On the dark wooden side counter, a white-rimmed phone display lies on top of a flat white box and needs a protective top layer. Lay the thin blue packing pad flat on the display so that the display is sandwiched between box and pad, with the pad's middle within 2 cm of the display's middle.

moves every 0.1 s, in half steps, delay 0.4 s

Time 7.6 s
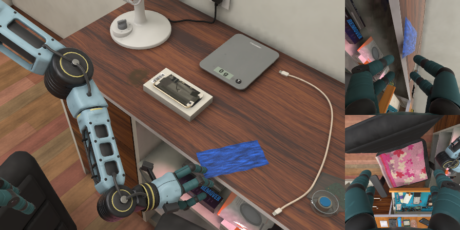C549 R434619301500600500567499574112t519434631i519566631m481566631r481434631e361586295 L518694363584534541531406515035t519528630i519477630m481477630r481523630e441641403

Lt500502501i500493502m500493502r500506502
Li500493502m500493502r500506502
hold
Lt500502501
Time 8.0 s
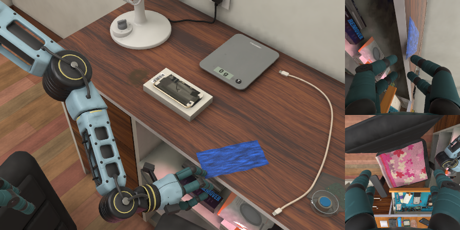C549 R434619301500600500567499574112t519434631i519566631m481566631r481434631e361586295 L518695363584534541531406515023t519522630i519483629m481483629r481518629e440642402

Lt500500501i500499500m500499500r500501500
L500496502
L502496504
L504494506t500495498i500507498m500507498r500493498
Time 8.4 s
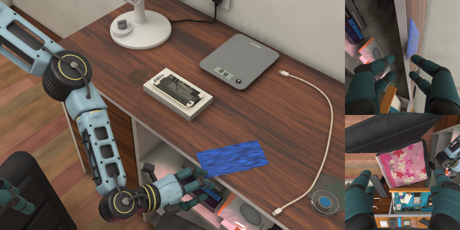C549 R434619301500600500567499574112t519434631i519566631m481566631r481434631e361586295 L518696363584534541531406515030t519524631i519477631m481477631r481523631e440642402

L506494508t500496499i500504500m500504500r500497500
L508496508t500493498i500509498m500509498r500491498
L510498508t500498501i500502501m500502501r500499501
L508498508t500495499i500508498m500508498r500492498
L506496508t500499501i500499501m500499501r500501501
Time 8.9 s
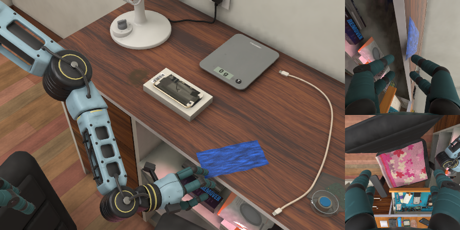C549 R434619301500600500567499574112t519434631i519566631m481566631r481434631e361586295 L519695364584534541531406515025t519521631i519479630m481479630r481520630e441642402

L504496508t500495499i500507498m500507498r500492498
L504496508t500502501i500497501m500497501r500503501
Lt500501500i500498501
L500496502t500502501i500496502m500496502
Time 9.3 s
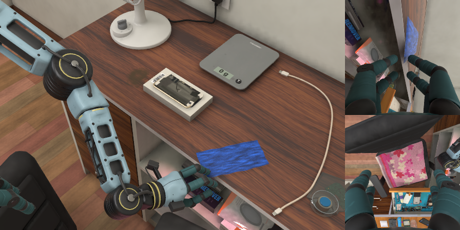C549 R434619301500600500567499574112t519434631i519566631m481566631r481434631e361586295 L521695365584534541531406515017t519517630i519484630m481484630r481516630e441642402

hold
Lr500501501
hold
Li500501500m500501500
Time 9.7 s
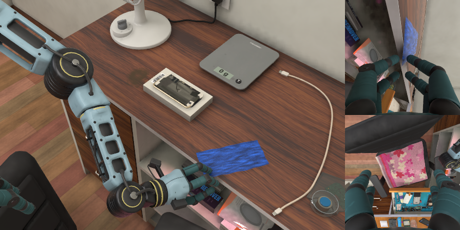C549 R434619301500600500567499574112t519434631i519566631m481566631r481434631e361586295 L522695366584534541531406515014t519516631i519486630m481486630r481514630e441642403

L500496502t500495498i500508497m500508497r500494498
L502496502t500496500i500505500m500505500r500495500
L502496500t500494498i500510497m500510497r500490497
Lt500499501i500500501m500500501r500498501
Lt500494498i500509497m500509497r500491497
L498496500t500502501i500498501m500498501r500502501
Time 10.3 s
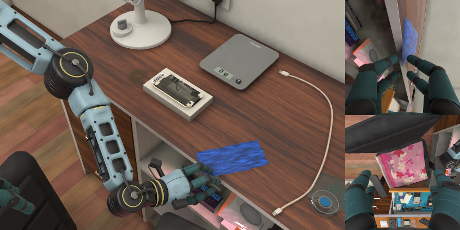C549 R434619301500600500567499574112t519434631i519566631m481566631r481434631e361586295 L523695366584534541531406515009t519513630i519488630m481488630r481514630e441641402

Lt500493497i500511495m500511495r500489495
Lt500486493i500522488m500521488r500479488
Lt500480489i500529481m500528482r500472482
Li500527482
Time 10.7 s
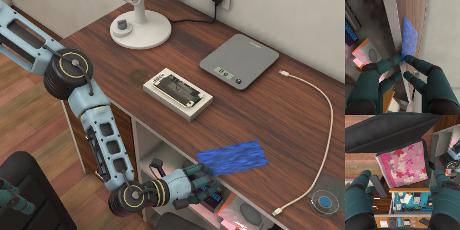C549 R434619301500600500567499574112t519434631i519566631m481566631r481434631e361586295 L523695366584534541531406515002t519510630i519492630m481492629r481508629e441641402

hold
Lt500483491
hold
Li500527482
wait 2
L498492500
L498488500500500498500
L498482500502500496500
L496478502502502496500
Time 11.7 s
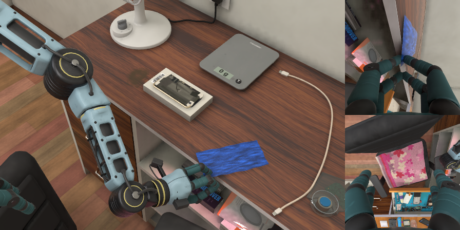C549 R434619301500600500567499574112t519434631i519566631m481566631r481434631e361586295 L523695366585534541531406515000t519508629i519494629m481495628r481505628e441641402

L496472502502502496500
L494470502502502496500
L494468500502502496500
L492466502502502494500
